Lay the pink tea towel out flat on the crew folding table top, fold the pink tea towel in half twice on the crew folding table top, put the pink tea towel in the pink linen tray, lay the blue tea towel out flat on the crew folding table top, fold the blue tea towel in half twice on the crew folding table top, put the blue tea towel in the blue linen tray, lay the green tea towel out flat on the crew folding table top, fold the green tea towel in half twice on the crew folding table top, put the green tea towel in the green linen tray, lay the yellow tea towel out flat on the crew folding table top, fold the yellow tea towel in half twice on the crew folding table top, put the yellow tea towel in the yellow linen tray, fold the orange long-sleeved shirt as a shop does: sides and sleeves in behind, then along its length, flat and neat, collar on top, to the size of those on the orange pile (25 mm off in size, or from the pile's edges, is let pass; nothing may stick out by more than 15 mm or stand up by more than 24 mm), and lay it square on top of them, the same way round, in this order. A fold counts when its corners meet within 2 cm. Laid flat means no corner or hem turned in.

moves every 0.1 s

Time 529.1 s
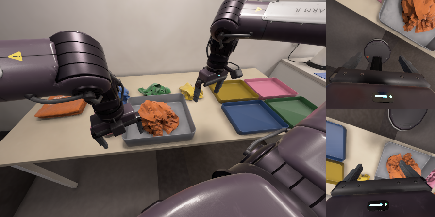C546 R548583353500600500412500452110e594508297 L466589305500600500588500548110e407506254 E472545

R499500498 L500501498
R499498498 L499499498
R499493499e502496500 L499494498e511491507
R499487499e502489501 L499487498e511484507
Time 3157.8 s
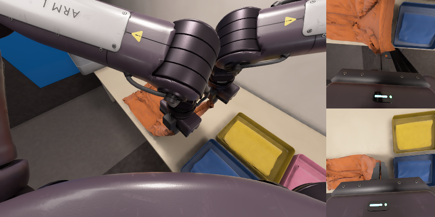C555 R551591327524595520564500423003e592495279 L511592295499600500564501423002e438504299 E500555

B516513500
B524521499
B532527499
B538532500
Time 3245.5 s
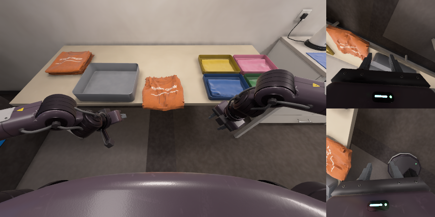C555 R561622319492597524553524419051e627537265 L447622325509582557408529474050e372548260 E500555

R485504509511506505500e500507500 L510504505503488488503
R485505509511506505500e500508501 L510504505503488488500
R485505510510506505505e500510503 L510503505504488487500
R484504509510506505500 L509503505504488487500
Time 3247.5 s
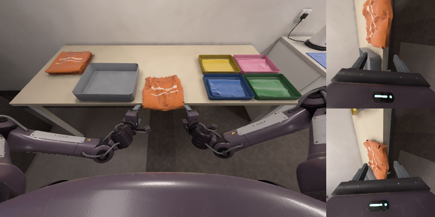C555 R531636342488549586507587452076e604560297 L468636342512549587493587452077e387572282 E500555

R486527515513500502500e466550510 L515528515513500498500e530541509
R485527516513500502503e474551498 L516529516512500498504e529540503
R487527515512500502500e480549489 L515527515512500499500e528537498
R489525514511501502500e484543485 L513524513511500499500e525533493
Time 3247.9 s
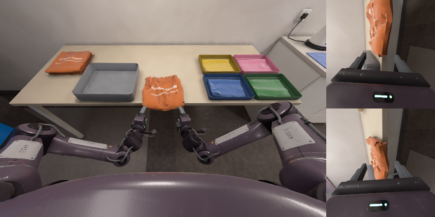C555 R525648349487532594505595468083e592581297 L474648349513532594495595469084e400590284 E500555

R492518510508501502500e489530487 L509518509508500499500e518523494
R495511506505500501500e494517492 L505511505504500499500
R498505503 L503505502
R500502500501500501504
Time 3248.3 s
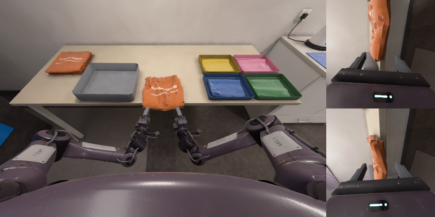C555 R522654352487524596504597476083e588590293 L477654352513524596497597476084e406596282 E500555

hold
R500501499500500500500
hold
R500500500500500500497
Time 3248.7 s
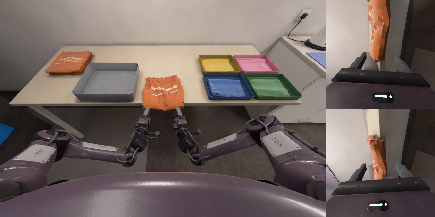C555 R522654352487524596503597476087e588591293 L477654352513524596497597476084e406596282 E500555

hold
hold
R500501499500500500507
hold
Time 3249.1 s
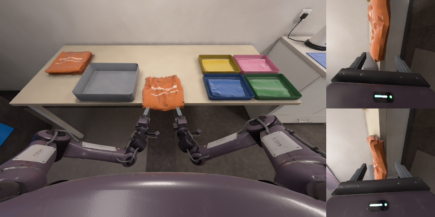C555 R522654352487524596503597476084e588590293 L477654352513525596497597476084e406596282 E500555

hold
hold
R500501502 L500501502
R500501505e504501496 L500502505
R500501511e507502494 L499501511
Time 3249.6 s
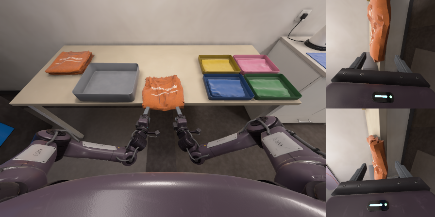C555 R522654354487524596503597476084e589591293 L477654354513525596497597476084e406596282 E500555

R500502515e507503494 L499501515
R500501518e506502495 L500501518
R500500518e504499498 L500501519
R501500518 L500501519
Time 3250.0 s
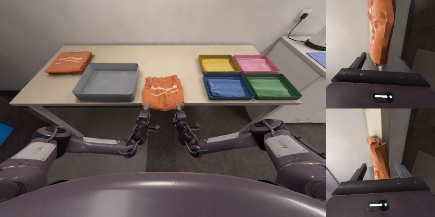C555 R522654362487524596503597476084e591592290 L477654362513524596497597476084e406595284 E500555

R500500518 L500500518
R500501519 L500500518
R500501519 L500501519
R501500518 L500502517
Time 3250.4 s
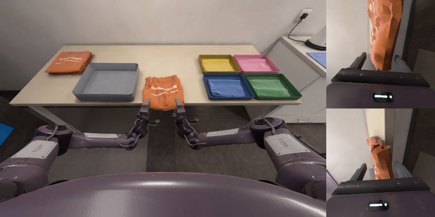C555 R522654371487524596503597476084e590591292 L477654371513524596497597476084e408594286 E500555

R501500516 L500501515
R501500511 L500500511
R501500506 L500500507
R500500502
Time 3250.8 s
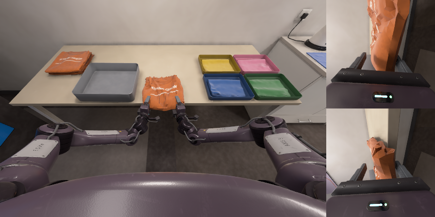C555 R522654375487524596503597476084e590590292 L477654375513524596497597476084e409594287 E500555

hold
hold
hold
R500500499500500500503 L500500499501500500503
R499499499500500500489 L500499499501500500489
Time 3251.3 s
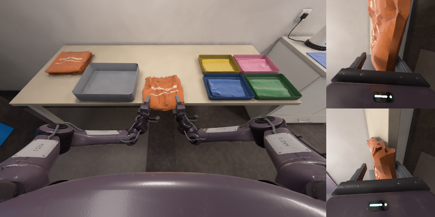C555 R522654376487524596503597476084e590590292 L477654375513524596497597476084e409594287 E500555

R500498499 L500498499
R500496498500500500479 L500496499500500500479
R500495498 L500496499
R500495499500500500473 L500495499500500500469
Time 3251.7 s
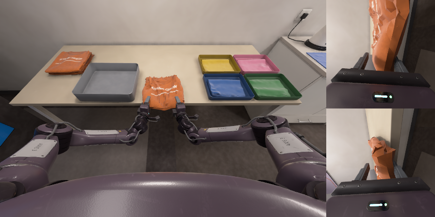C555 R522652375487524596503597476066e590589292 L477653375514524596497597476070e408593287 E500555

R500496499 L500495499
R500496499 L500495499500500500496e499495503
R500497499
R500498500 L499499499
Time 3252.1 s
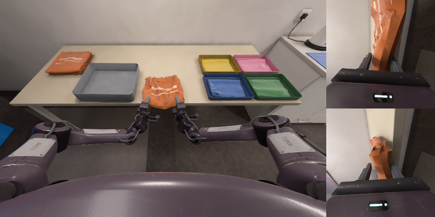C555 R522651375486524596503597476053e591589292 L477651375514524596497597476051e407592288 E500555

hold
R500500499500500500503
R500500499
hold
hold
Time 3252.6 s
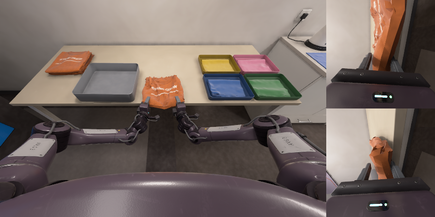C555 R522650375486525596503597476056e591588292 L476651375513524596497597476051e407592288 E500555

R500500499500500500496
hold
hold
R500501499501500500506
hold
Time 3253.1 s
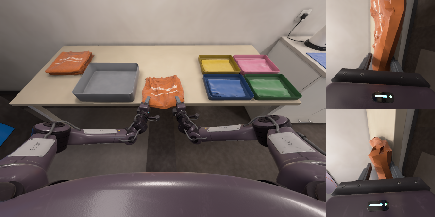C555 R522650375486524596503597476053e591588292 L476651375513524596497597476051e407592288 E500555

hold
R500500499
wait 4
R500500499 L500499499
R500499499 L500498499
R500497499 L500497500
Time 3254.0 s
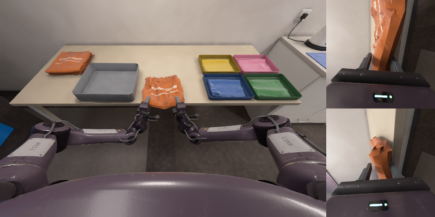C555 R522650375486524596503597476053e591589292 L477651375513524596497597476051e407592288 E500555

R500497500 L500495500
R500497501e501495504 L500495500
R500497502 L500496501
R500499503 L500498503
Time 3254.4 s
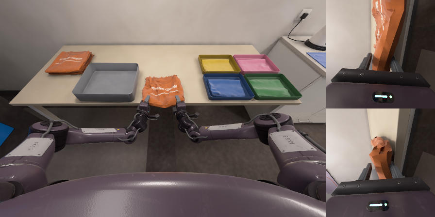C555 R522648376486524596503597476053e592587294 L477648376513524596497597476051e406591288 E500555

R500500504 L501499505
R500500505 L501500505
R500501505 L500500504
R500501504 L500501502
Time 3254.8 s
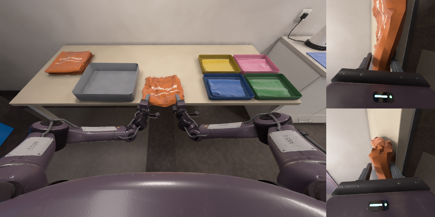C555 R522648378487524596503597476053e591587294 L477648378513524596497597476051e406590288 E500555

L500501501
hold
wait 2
R501500500500500500492 L500500500500500500493
hold
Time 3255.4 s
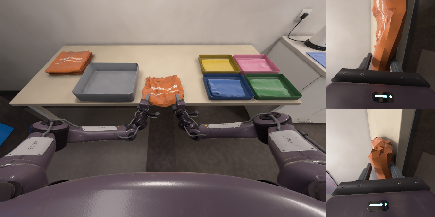C555 R522648379486524596503597476053e591587294 L477648379514524596497597476051e407590289 E500555

R500500499
L500501499
hold
hold
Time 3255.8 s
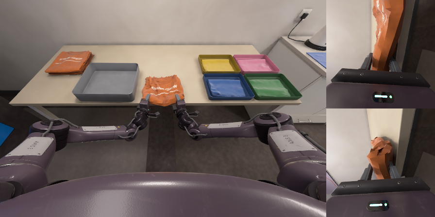C555 R522648379486524596503597476045e591587294 L477648379514524596497597476045e407590289 E500555

hold
hold
hold
L500500499
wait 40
R500501499500500500492 L500501499500500500490
L500501499500500500490
R500502499500500500490 L500502499500500500490
R500503499 L500503499
R500503499 L500503499501500500490
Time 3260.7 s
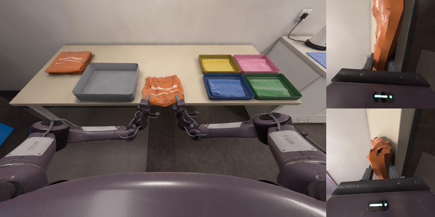C555 R522649379486524596503597476035e591587294 L477649379514524596497597476035e407591289 E500555

R500502499500500500490 L500502499501500500490
R500502499500500500490 L500502499500500500490
R500503499500500500490 L500503499
R500503499500500500490 L499503499500500500491
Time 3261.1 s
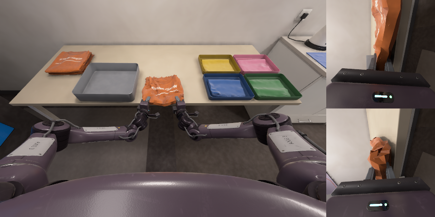C555 R522650379486524596503597476025e591587294 L477650378514524596497597476018e407591288 E500555

R500503498500500500490 L500502499
R500503498 L500502499500500500493
R500503499 L501503498500500500493
R500502499500500500491 L501503498500500500493
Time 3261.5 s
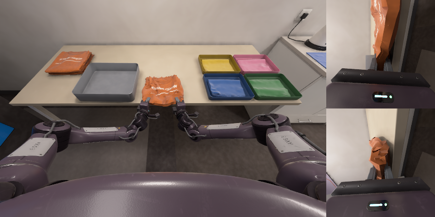C555 R522651379486525596503597476019e590588293 L477651378514524596497597476014e408592288 E500555

R500502499500500500491 L500502499
R500502499501500500492 L500502499
R500501499501500500492
R500501499500500500492
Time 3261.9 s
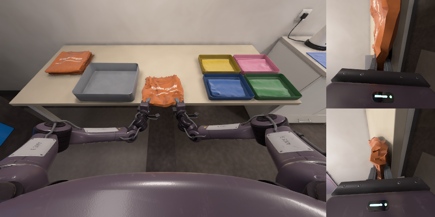C555 R522652378486524596503597476016e590589293 L477651378514524596497597476014e408592288 E500555

hold
hold
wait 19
R500497499 L500497500
R499494499499500500500 L500494500
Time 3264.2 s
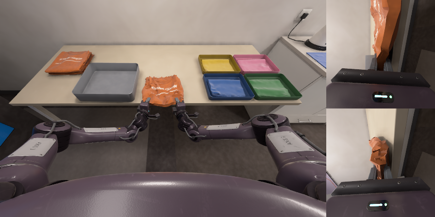C555 R522651378486524596503597476016e590588293 L477650378514524596497597476014e408592288 E500555

R500489501 L500489500499500501500
R500484501498500499500 L500484500498500501500e491488503
R500481501497500499500 L499481501497500500500e489485503
R501478501 L499480501497500500500
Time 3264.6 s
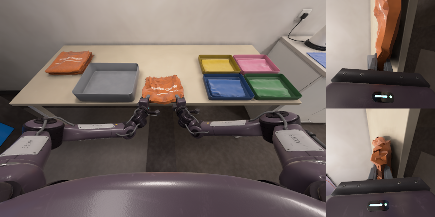C555 R522644379487528595504596472016e594584294 L477643379513528595497596473014e404588289 E500555

R501478501498500500500 L499479501498500501500
R500478501497500500500 L500479501498500501500
R500479503497500499500 L500480503497500500500
R500479505498500499500e508487501 L500481504497500500500
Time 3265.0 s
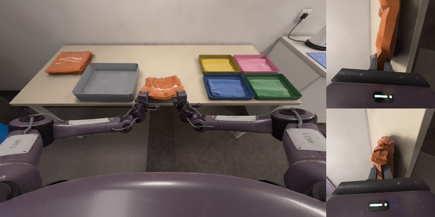C555 R522634381487532594505595469016e599579293 L476634380513531594496595469014e400583288 E500555

R500480506498500500500e508487501 L501480506498500501500
R500480507498500500500 L500480506498500501500
R500480507497500499500 L500480506498500500500
R500480506497500499500 L501481506497500500500
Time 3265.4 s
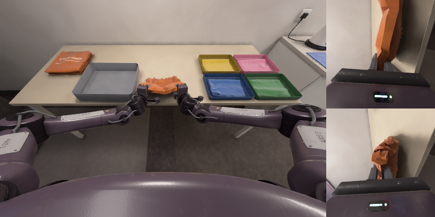C555 R522626383487534593505594466016e602574293 L477626383513534593495594466014e397579288 E500555

R501480505498500500500 L500481506497500501500
R501480505498500500500 L500480507498500501500
R501480506497500500500 L500480508498500500500e498492503
R499480507497500500500 L501480508497500500500
